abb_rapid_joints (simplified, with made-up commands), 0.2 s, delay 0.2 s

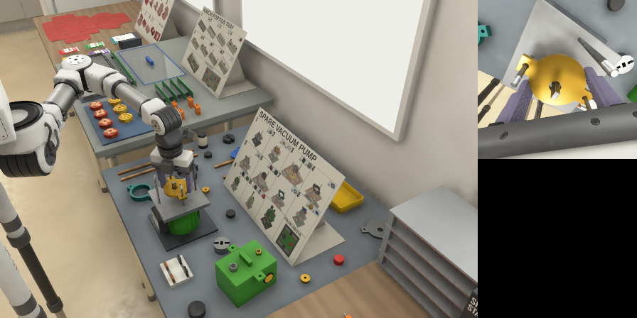R joints -63 96 93 135 88 83 64, 577 -24 159, 0 0 -100, 70 -71 0, 73. Torso joints 686. Base. Camera 315 -946 953, 36 71 -60, 88 -48 -3
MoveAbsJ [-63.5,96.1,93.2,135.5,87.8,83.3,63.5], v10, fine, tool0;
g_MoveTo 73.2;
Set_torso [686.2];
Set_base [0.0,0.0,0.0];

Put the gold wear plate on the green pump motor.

MoveAbsJ [-63.1,95.0,96.2,135.4,90.8,82.0,63.1], v60, fine, tool0;
g_MoveTo 63.2;
Set_base [0.1,0.0,0.0];
